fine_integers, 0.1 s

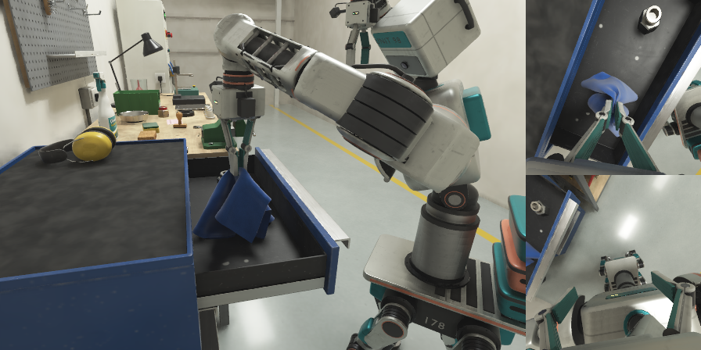R 360 44 1199, -6 0 -100, 0 -100 0, 144. L 476 517 1002, 4 -2 -100, -52 -85 0, 8. Camera 80 1063 1248, 48 -80 -37, -85 -52 1
36047,4381,119946,31394,-9,-957,14389,47558,51677,100198,30144,-8542,636,791

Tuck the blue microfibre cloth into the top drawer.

36046,4373,119950,31401,-10,-972,14393,48867,50293,98398,30146,-8686,515,524
